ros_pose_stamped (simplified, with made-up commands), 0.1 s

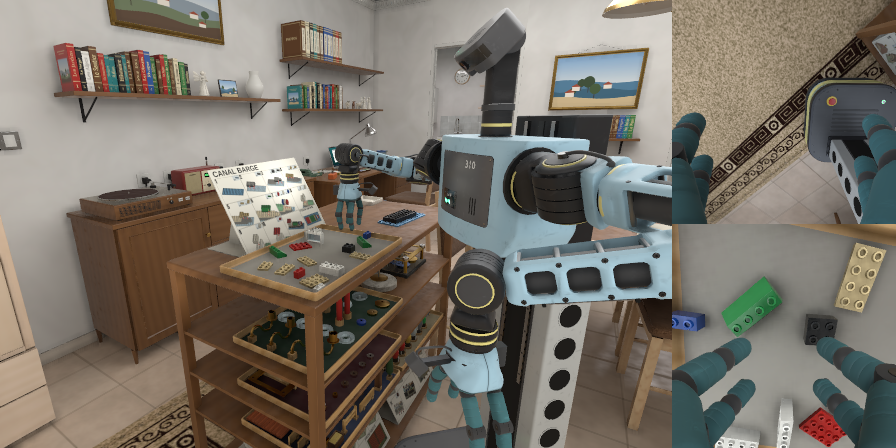R 265 -410 87, -1 0 -100, 57 82 -1, 48, tips 19 -32 131, 19 32 131, -19 31 131, -19 -32 131. L 283 343 -1, 0 0 -100, 0 -100 0, 112, tips 19 66 131, 19 -66 131, -19 -66 131, -19 66 131. Base. Camera 544 734 421, -19 -94 -27, -98 20 -2
right_pose: {position: {x: 0.2653, y: -0.4097, z: 0.0875}, orientation: {x: -0.296, y: -0.955, z: 0.003, w: 0.005}}
right_gripper: {position: 0.0475}
right_thumb: {thumb_x: 0.0187, thumb_y: -0.0317, thumb_z: 0.1310}
right_index: {index_x: 0.0186, index_y: 0.0320, index_z: 0.1311}
right_middle: {middle_x: -0.0186, middle_y: 0.0315, middle_z: 0.1314}
right_ring: {ring_x: -0.0186, ring_y: -0.0315, ring_z: 0.1313}
left_pose: {position: {x: 0.2834, y: 0.3425, z: -0.0010}, orientation: {x: -1.000, y: 0.000, z: 0.000, w: 0.001}}
left_gripper: {position: 0.1117}
left_thumb: {thumb_x: 0.0185, thumb_y: 0.0661, thumb_z: 0.1310}
left_index: {index_x: 0.0186, index_y: -0.0661, index_z: 0.1310}
left_middle: {middle_x: -0.0186, middle_y: -0.0661, middle_z: 0.1310}
left_ring: {ring_x: -0.0186, ring_y: 0.0661, ring_z: 0.1310}
base: {forward: 0.0000, left: 0.0000, turn_left: 0.000}

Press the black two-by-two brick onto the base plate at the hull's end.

right_pose: {position: {x: 0.2890, y: -0.3876, z: 0.0743}, orientation: {x: -0.331, y: -0.944, z: -0.002, w: 0.005}}
right_gripper: {position: 0.0478}
right_index: {index_x: 0.0186, index_y: 0.0316, index_z: 0.1312}
right_middle: {middle_x: -0.0186, middle_y: 0.0318, middle_z: 0.1314}
right_ring: {ring_x: -0.0186, ring_y: -0.0318, ring_z: 0.1313}
left_pose: {position: {x: 0.2832, y: 0.3425, z: -0.0011}, orientation: {x: -1.000, y: 0.000, z: 0.000, w: 0.001}}
